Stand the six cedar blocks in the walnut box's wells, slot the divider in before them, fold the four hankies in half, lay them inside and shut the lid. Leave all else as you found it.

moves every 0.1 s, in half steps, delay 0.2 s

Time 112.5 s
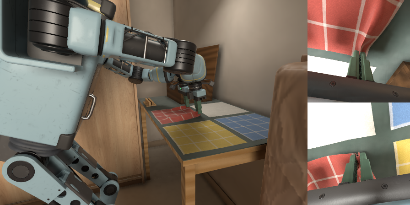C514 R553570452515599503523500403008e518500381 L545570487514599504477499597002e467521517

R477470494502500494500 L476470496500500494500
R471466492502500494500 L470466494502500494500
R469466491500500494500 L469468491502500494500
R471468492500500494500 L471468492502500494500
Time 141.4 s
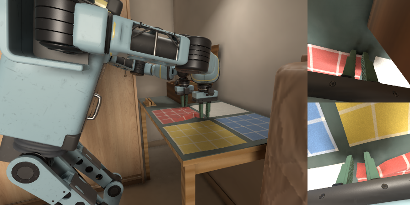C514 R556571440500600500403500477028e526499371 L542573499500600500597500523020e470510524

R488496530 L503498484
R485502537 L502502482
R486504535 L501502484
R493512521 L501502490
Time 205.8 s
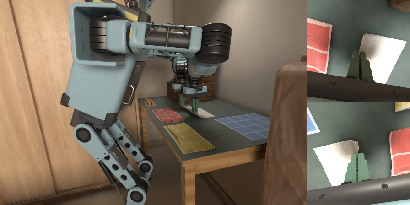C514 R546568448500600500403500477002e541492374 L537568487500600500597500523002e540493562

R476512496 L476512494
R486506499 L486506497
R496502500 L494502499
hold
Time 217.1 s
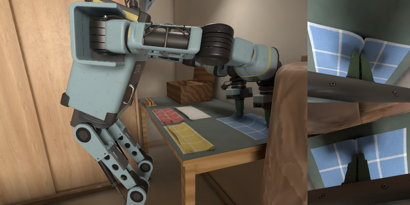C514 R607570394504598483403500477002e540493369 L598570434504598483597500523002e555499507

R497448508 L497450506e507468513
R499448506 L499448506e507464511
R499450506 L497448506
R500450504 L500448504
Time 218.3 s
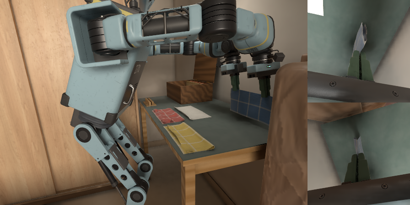C514 R606541406510599487403507477002e541477366 L596541446510599486597493523002e557483522

R497500580505500492500 L497498582506500495500
R495500580506500495500 L497498580508500495500
R495498578506500495500 L499498580508500495500
R497498578507498493500 L499500582507498493500e474490564
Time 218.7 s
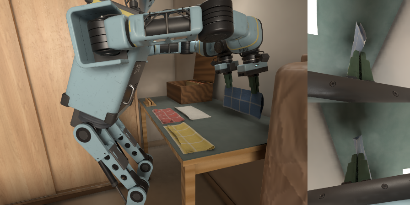C514 R605541423515598491404513477002e542476374 L596540463515598491596488523002e554480535

R499500578507498493500 L499500582507498493500e473490562
R497500578507500493500 L497498580508500495500e471492558
R497498578507500493500 L495498578508500495500e469494556
R497498578507500493500 L495500578506498495500e465496557
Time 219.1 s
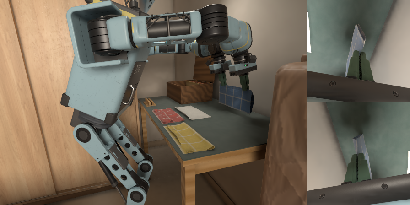C514 R605541440520598496405518477002e543477384 L596540480520598496595481523002e549479549

R495500576507500493500 L496504574506498495500e465498551
R497504552 L498506550506500497500
R498510524502498498500 L496510524504500498500
R499514510 L497514510
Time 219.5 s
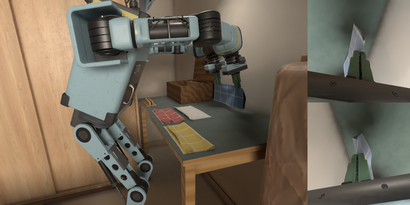C514 R604540457525597501406524478002e543478395 L595540496524597500594476523002e542478560

R499510508502500500500 L499512508502500500500
R497506506502500500500
L500502504
hold
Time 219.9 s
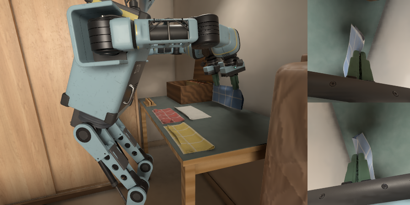C514 R604543459525597502406524477002e542480398 L594543499524597502595476522002e540479562

hold
hold
hold
hold
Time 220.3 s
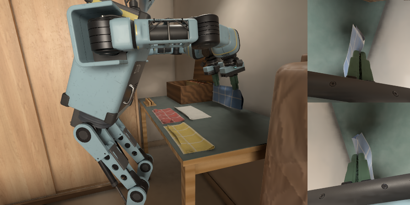C514 R603543459525597502406525477002e542480398 L594543499524597502595476522002e540479563

hold
R492506495496500500500 L490506495498500500500
R483510492494502499500 L481510492496500500500
R477512490494502497500 L477512492494502497500
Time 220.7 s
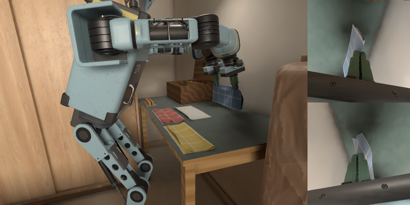C514 R603543459525597502406524477002e542480398 L594543499524597502595476522002e540479563

R477514490494502497500 L479512492492502497500
R479520492 L477518492
R477524492 L475524492
R475528492498500500500 L474528494
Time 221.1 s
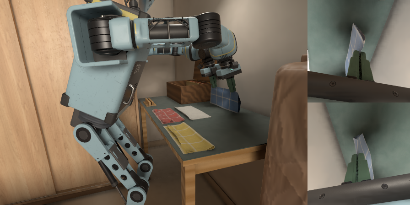C514 R598546457526597498406525477002e543479395 L589546497525597497594476522002e538480565

R473528490 L472528494
R473528492 L472528496
R475528492 L474528494498500500500
R475528492 L474530494
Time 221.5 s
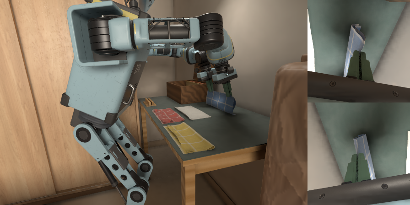C514 R593552455526596497406525477002e543481392 L583552495525597497594476523002e538483566

R475528492 L474530494
R473530492498500500500 L472530494e500508500
R473530492 L472528494
R475530492 L472528496
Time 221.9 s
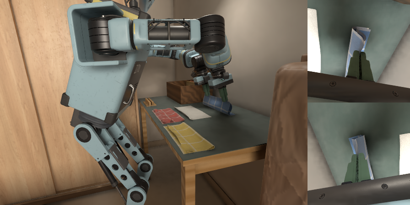C514 R587558454526596497406525477002e543483388 L578558494525597496594476523002e537486566

R476528494 L472528496500500500500
R476524494 L476522496
R480518494 L480516496
R480516494 L482516496500500500500
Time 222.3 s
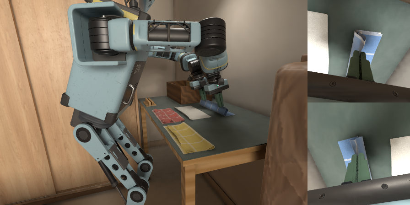C514 R582564453526596496406525477002e543486386 L572564492525597496594476523002e537489566

R481516492 L482516496
R481516492498500500500 L482516496
R482516494 L484516497
R482516494 L482516496
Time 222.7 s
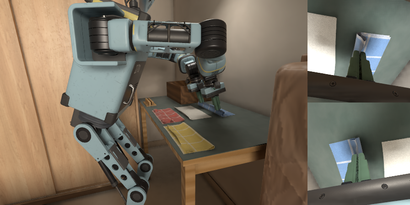C514 R577567451526596496406525477002e543487384 L568567491526597495594476523002e537491566

R484514495 L482514496
R490508497 L488508499
hold
hold
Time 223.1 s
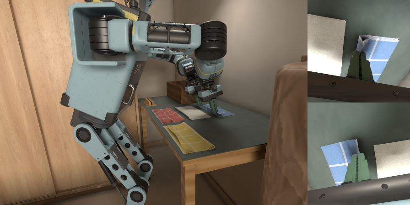C514 R574571451526596496406524477002e543489383 L564570490525597495594476523002e537494565

R498500498497502508500 L498500502499500508500
R494498497497500514515 L494500499497500514514
R492496497497500512509 L492498499497500512509
R490496499499500508510 L490498497499500508519
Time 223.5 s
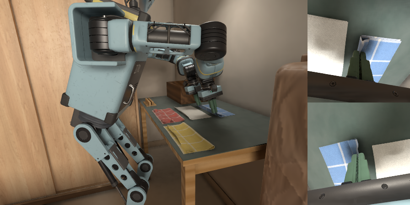C514 R573571450523597495405521477003e543489384 L564570490522597494595480523002e537494565

R488498499499500506500 L490498497501500506500
R488498497499500506515 L490498495499500506519
R490498497 L490498495500500504500
R492498497500500504510 L490500497500500504510
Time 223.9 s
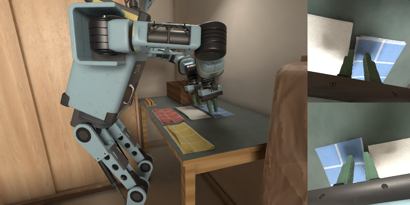C514 R571570450517598494404515477028e543489384 L562570490516599494596486523028e537493565

R490500499501500506500 L490500497500500504500e504494496
R490498497501500506500 L490496495499500506500
R489484489501500508500 L489482487501500510500
R489468483501500512500e502476482 L488468481501500512500
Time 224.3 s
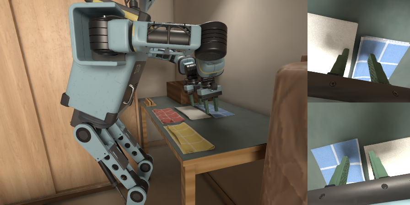C514 R569570449513599494403511477041e542489383 L560570489513599494597489523041e537493565

R488460479501498514500 L488460477501500514500
R488464477501498514500 L490462479501500514500
R493478485501500510500 L493476487501500510500
R498492496
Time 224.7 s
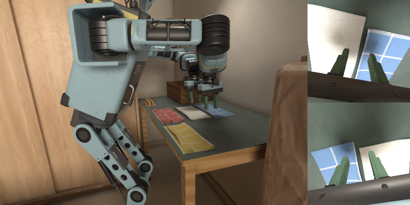C514 R567563446505600495403503476041e543485379 L557563485504600494597498523041e540490563

hold
hold
R487500465500500500497 L489500467502500500497
R472500429502500500500 L476500432502500500507
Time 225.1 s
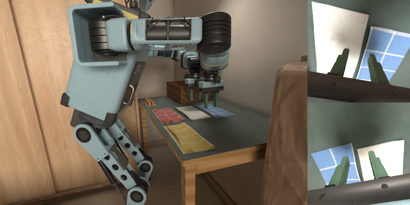C514 R566561445501600495403500477041e542484377 L556561484501600495597501523041e541489561

R469500413 L469500413504500500500e547506420
R471500415502500500500 L469500413e544504413
R471500417502500502500 L469500415502500500500
R467500417504500502500 L469500417502500500500
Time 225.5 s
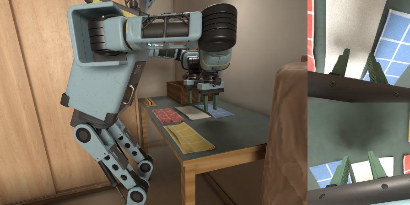C514 R561561430502600496403501477038e540483364 L552561470500600497597500523038e548490550

R467500417 L469498415502500500500
R467498417502500500500 L469498413502500500500
R467498417502500502500e449490421 L467500415504500500500
R469500415502500502500e444490425 L467502417
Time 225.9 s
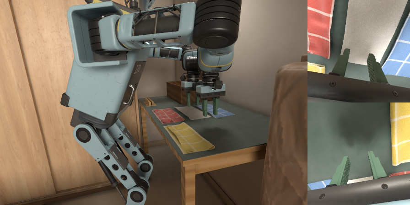C514 R554561413501600499403501476038e532482346 L545561452500600498597500523038e554493531

R467506419e442494431 L465506421
R462514424e441502437 L460510426
R460514430e439502440 L458510430
R458514432e436506446 L458512434
